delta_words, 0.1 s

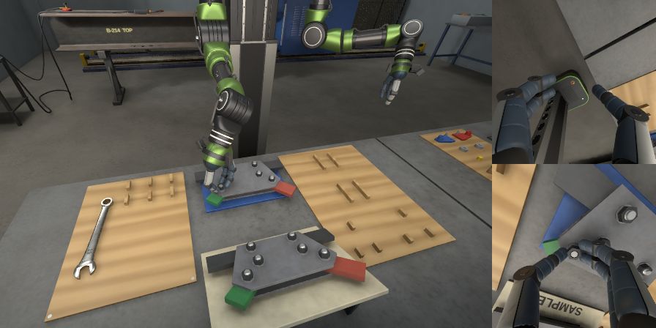R -58 484 489, 2 100 3, 60 -4 80, 15, tips 0 -17 145, 12 15 146, -12 15 147. L 592 373 907, 0 100 1, -31 0 -95, 55, tips 0 37 146, 12 -35 146, -12 -36 146. Base. Camera 537, 2 63 77, 100 -4 0

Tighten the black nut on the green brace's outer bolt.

R up 1 near 1 cw 34 close 15t500517492i500487495m500487495 L right 0 open 1i500500500m500500500
